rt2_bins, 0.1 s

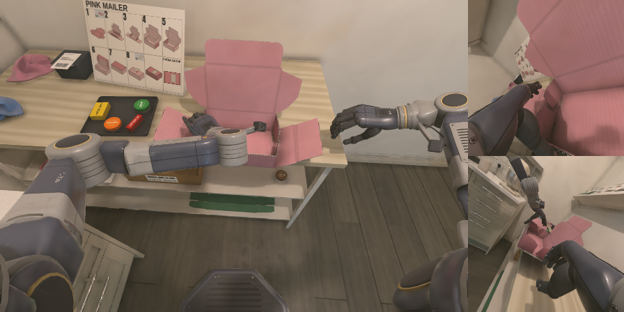R 508 -316 107, 10 42 -90, 21 87 44, 31, tips 15 23 125, 21 70 125, 4 70 125, -13 70 121, -28 73 109. L 530 78 75, 27 16 -95, -82 -48 -31, 96, tips 14 36 106, 24 -128 112, 4 -125 121, -14 -122 115, -31 -124 85. Base. Head 0 55. Camera 106 -1 595, 57 0 -82, 0 -100 0

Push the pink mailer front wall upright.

0 128 128 128 128 128 128 173 128 128 128 128 128 128 128 128 128 128 128 128 128 128 128 128 128 128 128 128 127 0 128 128 128 128 128 128 128 128 128 128 128 128 128 128 128 128 128 128 128 128
